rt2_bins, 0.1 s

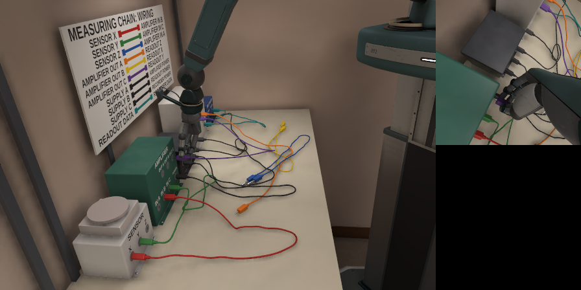R 522 -356 116, 52 34 -78, -54 -58 -61, 8, tips 12 35 124, 25 57 125, 6 59 124. Base. Camera 751 503 567, -34 -83 -44, -91 41 -9

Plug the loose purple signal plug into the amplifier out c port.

0 129 127 128 128 128 128 255 128 128 128 128 128 128 128 128 128 128 128 128
